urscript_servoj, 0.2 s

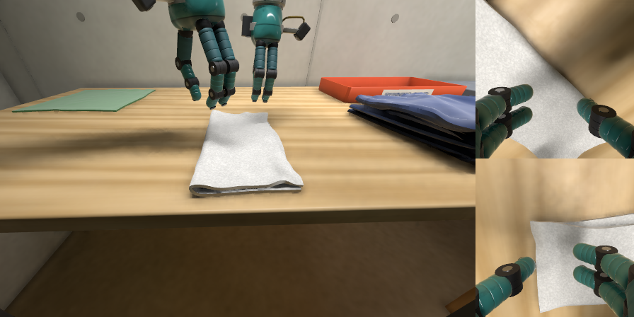R joints 106 34 -67 61 -92 92 47, 606 -46 68, -5 6 -100, -100 -6 5, 34, tips 0 -26 145, 12 24 146, -12 24 146. L joints 105 47 -69 100 90 -91 -59, 493 53 88, 2 -3 -100, 70 71 -1, 39, tips 0 29 146, 12 -28 147, -12 -28 147. Torso joints 405. Base. Head 0 32. Camera 188 0 154, 85 0 -53, 0 -100 0
servoj([1.8489, 0.5850, -1.1658, 1.0610, -1.5989, 1.6066, 0.8118]) # right
rq_move(187) # right
set_thumb([0.000, -0.026, 0.145]) # right
set_index([0.012, 0.024, 0.146]) # right
set_middle([-0.012, 0.024, 0.146]) # right
servoj([1.8367, 0.8259, -1.2015, 1.7398, 1.5690, -1.5829, -1.0320]) # left
rq_move(175) # left
set_thumb([0.000, 0.029, 0.146]) # left
set_index([0.012, -0.028, 0.147]) # left
set_middle([-0.012, -0.028, 0.147]) # left
set_torso([0.405])
set_base([0.000, 0.000, 0.0000])
set_head([0.0011, 0.5593])

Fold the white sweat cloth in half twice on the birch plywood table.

servoj([1.8471, 0.5776, -1.1629, 1.0385, -1.5905, 1.6085, 0.8030]) # right
rq_move(174) # right
set_thumb([0.000, -0.030, 0.146]) # right
set_index([0.012, 0.028, 0.147]) # right
set_middle([-0.012, 0.028, 0.147]) # right
servoj([1.8376, 0.8196, -1.2011, 1.6590, 1.5760, -1.5756, -1.2631]) # left
